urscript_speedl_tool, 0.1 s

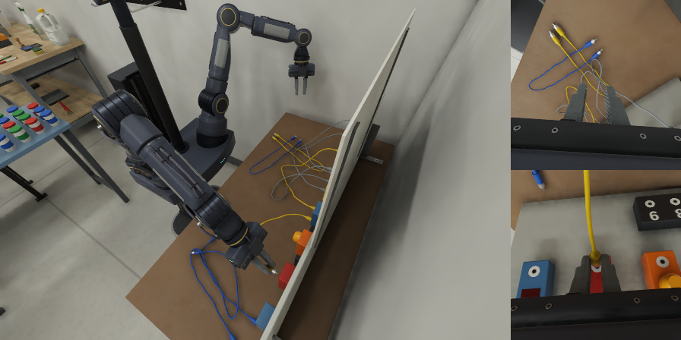R -5 640 206, 55 76 -35, 53 0 85, 13. L 177 595 989, 1 95 -30, 100 0 3, 25. Base. Camera 1652, -5 76 65, 100 6 0

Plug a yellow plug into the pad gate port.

speedl(in_tool([-0.021, -0.006, 0.024, -0.05, 0.00, -0.07]), a=5) # right
rq_move(255) # right
speedl(in_tool([0.000, 0.000, 0.000, 0.00, 0.00, 0.00]), a=5) # left
rq_move(198) # left
set_base([0.000, 0.000, 0.00])
